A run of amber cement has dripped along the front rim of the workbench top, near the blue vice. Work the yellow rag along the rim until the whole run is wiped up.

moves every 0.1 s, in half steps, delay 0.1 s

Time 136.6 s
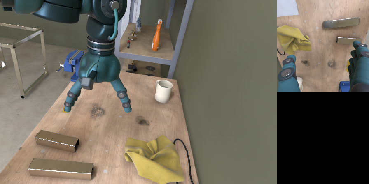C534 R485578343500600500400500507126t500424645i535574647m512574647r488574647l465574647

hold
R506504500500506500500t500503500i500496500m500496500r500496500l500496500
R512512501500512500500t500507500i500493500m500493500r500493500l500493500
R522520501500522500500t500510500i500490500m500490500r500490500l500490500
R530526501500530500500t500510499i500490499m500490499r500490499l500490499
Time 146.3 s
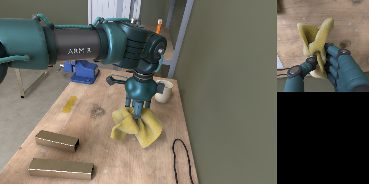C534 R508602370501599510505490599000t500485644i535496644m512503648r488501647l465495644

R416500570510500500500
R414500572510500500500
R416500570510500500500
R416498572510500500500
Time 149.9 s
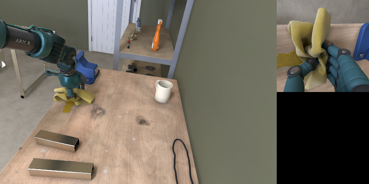C534 R440633428502594534504466594000t500486644i535496644m512503648r488501647l465496644

hold
R500506496
R500504490
R501504482
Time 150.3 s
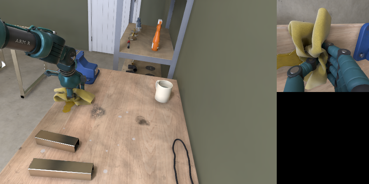C534 R440634427502594534504466594000t500486644i535496644m512503648r488502647l465496644

R501502478
R499502478
R499502478
R499504476
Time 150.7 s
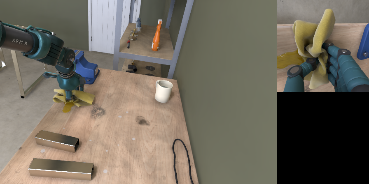C534 R440634423502594534504465594000t500486644i535496644m512503648r488502647l465496644

R499504476
R499502478
R499502478
R499504478
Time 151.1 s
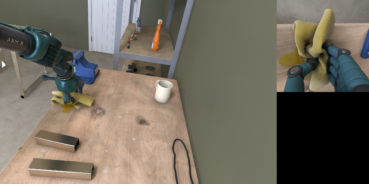C534 R440634418502594535504465594000t500487643i535496644m512503648r488502647l465496644

R499504480
R501504486
hold
hold
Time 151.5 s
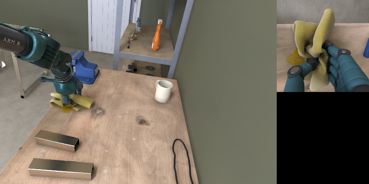C534 R440634416502594535504465594000t500487643i535496644m512503648r488502647l465496644

hold
R500492500
R500484500
R500466500
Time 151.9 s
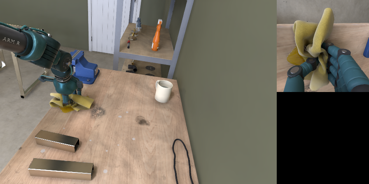C534 R440632416502594534504466594000t500486643i535496644m512503648r488502647l465496644

R500448500
R502428500
R502418496
R507420476
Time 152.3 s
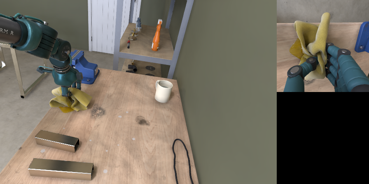C534 R440618415502594534505466594000t500486644i535496644m512503648r488502647l465496644

R512436455
R515486443
R515538443498500502500
R510574462
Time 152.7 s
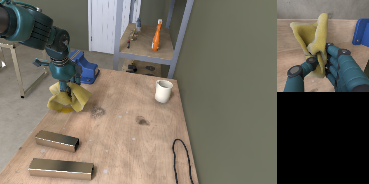C534 R443615405502594534505466594000t500486644i535496644m512503648r488502647l465496644

R505584484
R500576498
R500564500
R500542500
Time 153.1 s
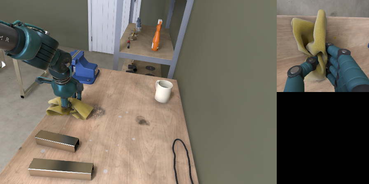C534 R444630403501594534505466594000t500486644i535496644m512503648r488502647l465496644

R498528500
R498512500
hold
R500504500
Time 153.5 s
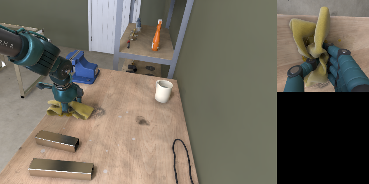C534 R443633403501594534505466594000t500487643i535496644m512503648r488502647l465496644

hold
hold
hold
hold
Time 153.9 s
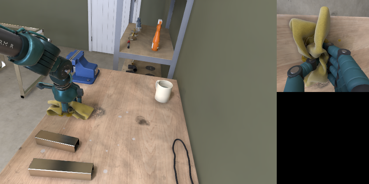C534 R444633403501594534505466594000t500487643i535496644m512503648r488502647l465496644

hold
hold
hold
hold
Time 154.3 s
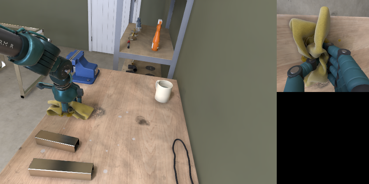C534 R444633403501594534505466594000t500487643i535496644m512503648r488502647l465496644

R500502500
hold
R500504500
hold
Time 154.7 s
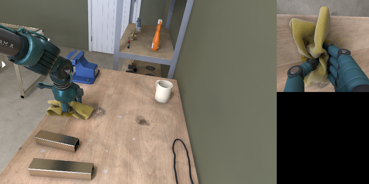C534 R444633403501594534505466594000t500486643i535496644m512503648r488502647l465496644

hold
hold
hold
hold
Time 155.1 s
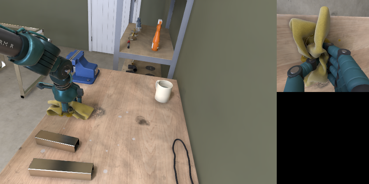C534 R444633403501594534505466594000t500486643i535496644m512503648r488502647l465496644

hold
hold
hold
hold
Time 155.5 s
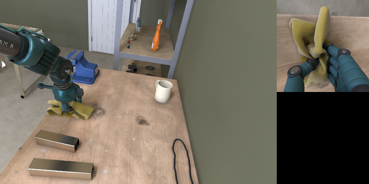C534 R444633403501594534505466594000t500486643i535496644m512503648r488502647l465496644

hold
R500492500
R498480500
R498458500
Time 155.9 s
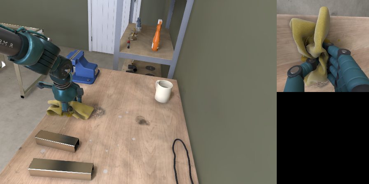C534 R443632403501594534505466594000t500487643i535496644m512503648r488502647l465496644

R500438502
R506418506
R511408513
R515418519
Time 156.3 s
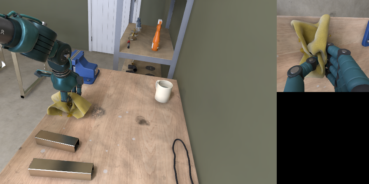C534 R444615404501594534505466594000t500487643i535496644m512503648r488502647l465496644

R515432521
R513454519
R509472512
R506488506
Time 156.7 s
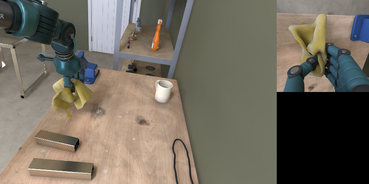C534 R447605408501594533505467594000t500487643i535496644m512503648r488502647l465496644

hold
hold
hold
R498500500
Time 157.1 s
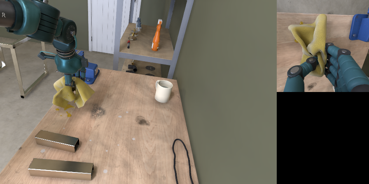C534 R447604408501594534505466594000t500487643i535496644m512503648r488502647l465496644

R492502502
R482506503
R466512504
R456520506502500498500
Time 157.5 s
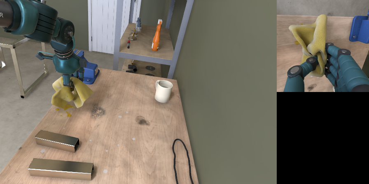C534 R443606408501594534505466594000t500487643i535496644m512503648r488502647l465496644

R458544506
R468570504
R482588503
R492586502
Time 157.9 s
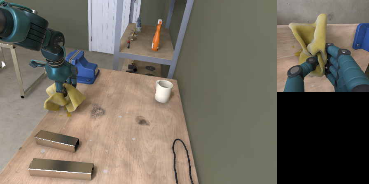C534 R437619409502594534504466594000t500487643i535496644m512503648r488502647l465496644

R498578500
R500562498
R500542500
R502526500
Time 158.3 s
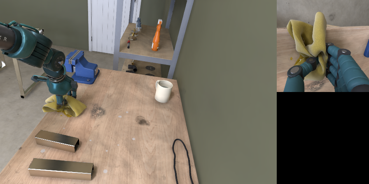C534 R436632409502594534504466594000t500487643i535496644m512503648r488502647l465496644

R502512500
R500506500
hold
hold
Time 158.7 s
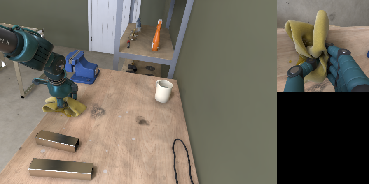C534 R436634410502594534504465594000t500487643i535496644m512503648r488502647l465496644

hold
hold
R500502500
R500502500500500502500
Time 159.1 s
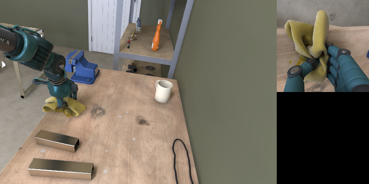C534 R437634410502594534504465594000t500487643i535496644m512503648r488502647l465496644

R500504500
hold
hold
hold
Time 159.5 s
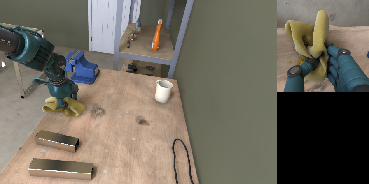C534 R437634410501594534505466594000t500487643i535496644m512503648r488502647l465496644

hold
hold
hold
hold
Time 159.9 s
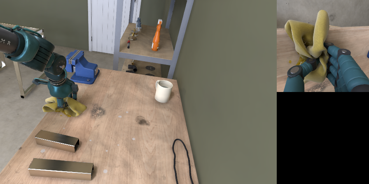C534 R437634410501594534505466594000t500487643i535496644m512503648r488502647l465496644

hold
hold
hold
R500504502
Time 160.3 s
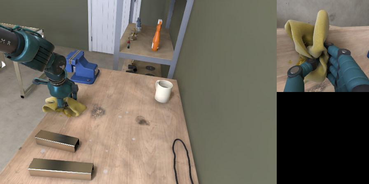C534 R437634410501594534505466594000t500487643i535496644m512503648r488502647l465496644

R500504508
R499502516
R501504522
R503504526
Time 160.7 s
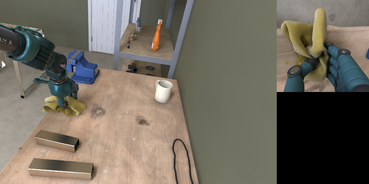C534 R437634412501594534505466594000t500487643i535496644m512503648r488502647l465496644

R503502528
R503504530
R501504530
R501504528
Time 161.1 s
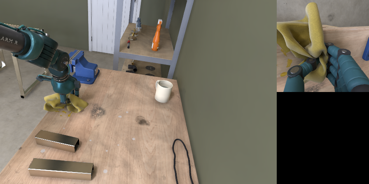C534 R437634418501594534505466594000t500487643i535496644m512503648r488502647l465496644

R501504524
R501504518
R500504504
R500504492
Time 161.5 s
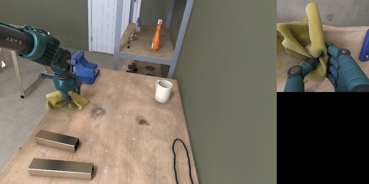C534 R437634421501594534505466594000t500487643i535496644m512503648r488502647l465496644

R501504482
R501502476
R501502474
R501504474
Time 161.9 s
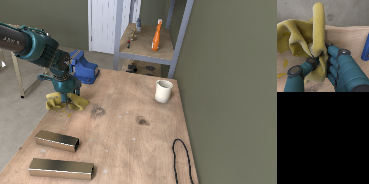C534 R437634417501594535505465594000t500487643i535496644m512503648r488502647l465496644

R501504474
R501504472
R501502472
R501504474
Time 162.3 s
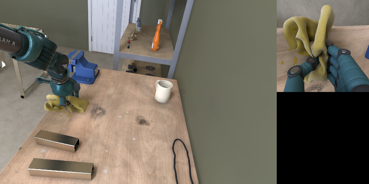C534 R438634412501594535505465594000t500487643i535496644m512503648r488502647l465496644

R501504474
R501504472
R499504472
R499504474
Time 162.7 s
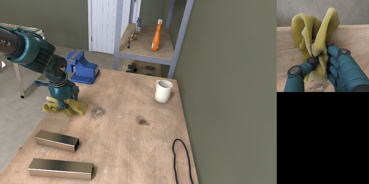C534 R438634406501594535505465594000t500487643i535496644m512504648r488502647l465496644

R501504474
R501504474
R501504476
R501504482
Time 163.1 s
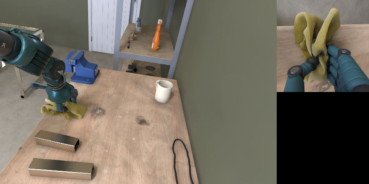C534 R438634401501594535505465594000t500487643i535496644m512504648r488502647l465496644

R500504490
hold
hold
hold
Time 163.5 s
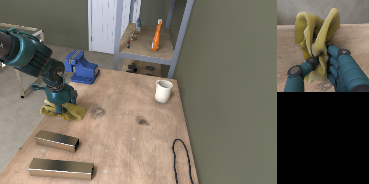C534 R438634400501594535505465594000t500487643i535496644m512504648r488502647l465496644

R500492498
R498480498
R498458500
R500438500
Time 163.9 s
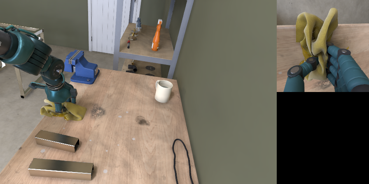C534 R438630400501594534505466594000t500487643i535496644m512504648r488502647l465496644

R500414500
R500406494
R498438468
R497480444498500500500
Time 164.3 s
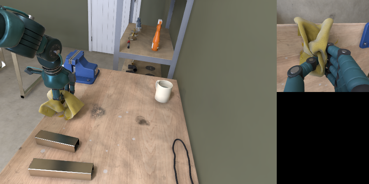C534 R438613397501594535505465594000t500487643i535496644m512503648r488502647l465496644

R496540456
R499580480
R500592496
R500574498
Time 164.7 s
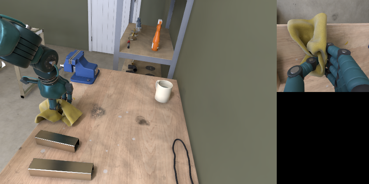C534 R438626391501594534505466594000t500487643i535496644m512503648r488502647l465496644

R498552500
R500532500
R500516500
hold
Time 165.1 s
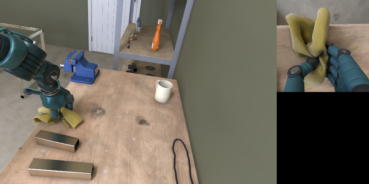C534 R438634391501594534505466594000t500487643i535496644m512504648r488502647l465496644

hold
hold
hold
R500502500500500498500
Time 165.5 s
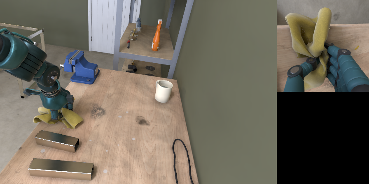C534 R438634391501594534505466594000t500487643i535496644m512504648r488502647l465496644

hold
R498504500
R500504500
hold
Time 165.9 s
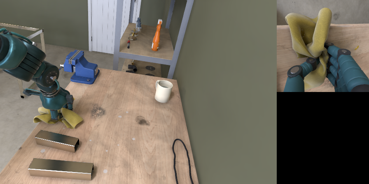C534 R437634391502594534504466594000t500487643i535496644m512504648r488502647l465496644

hold
hold
hold
hold
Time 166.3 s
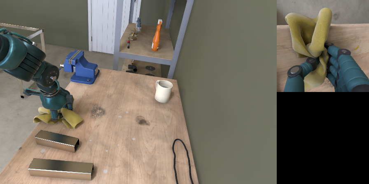C534 R437634391502594534504466594000t500487643i535496644m512504648r488502647l465496644

hold
hold
hold
hold
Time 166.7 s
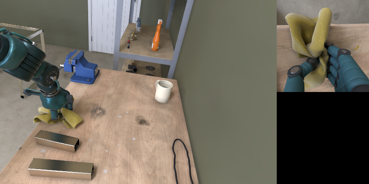C534 R437634391502594534504466594000t500487643i535496644m512504648r488502647l465496644

hold
hold
R500504502
R500504508
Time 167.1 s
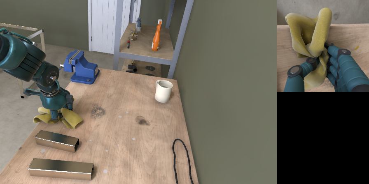C534 R437634391502594534504466594000t500487643i535496644m512503648r488502647l465496644

R501504516
R503504524
R503504528
R503502526
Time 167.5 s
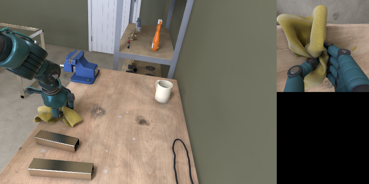C534 R438634395502594534504466594000t500487643i535496644m512503648r488502647l465496644

R501504518
R502504510
hold
R500504502
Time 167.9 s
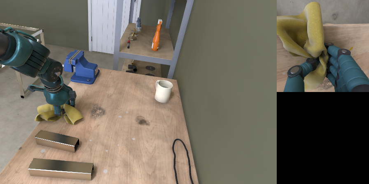C534 R438634398502594534504466594000t500487643i535496644m512503648r488502647l465496644

hold
R500500500
R500494500
R500488502
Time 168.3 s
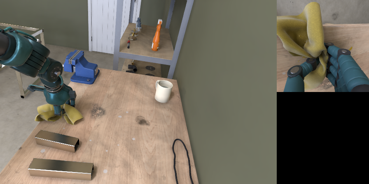C534 R438633398502594534504466594000t500487643i535496644m512503648r488502647l465496644

R500472506
R502454508
R501432512
R501416518
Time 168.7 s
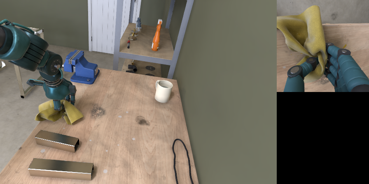C534 R438624399502594534504466594000t500487643i535496644m512503648r488502647l465496644

R502418536
R503426558
R506452578500500502500
R507480592
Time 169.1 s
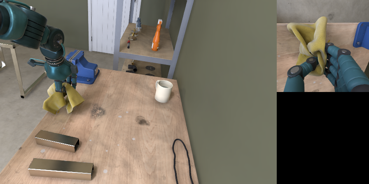C534 R439609410502594534505466594000t500487643i535496644m512503648r488502647l465496644

R505516592
R504544580502500500500
R503570554
R501586526
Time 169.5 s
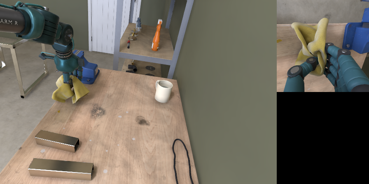C534 R440617427501594534505466594000t500487643i535496644m512503648r488502647l465496644

R500582506
R500572500
R500548500
R500534500
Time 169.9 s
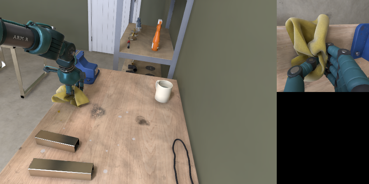C534 R440632428501594534505466594000t500487643i535496644m512503648r488502647l465496644

R500516500
hold
hold
hold
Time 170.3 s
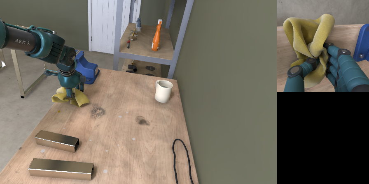C534 R440634428502594535505465594000t500487643i535496644m512503648r488502647l465496644

R500504500
hold
hold
hold
